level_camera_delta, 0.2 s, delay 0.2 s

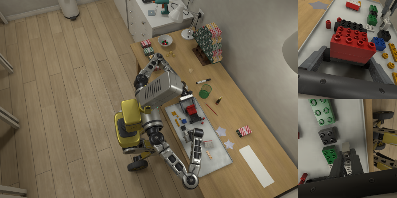R 320 1400 444, -5 99 13, -92 0 -38, 15. L 357 1432 695, 34 46 -82, -93 1 -38, 89. Base. Camera 1454, 2 88 48, 100 -2 0

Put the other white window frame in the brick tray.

R500515498500500500485 L500500500500500500490
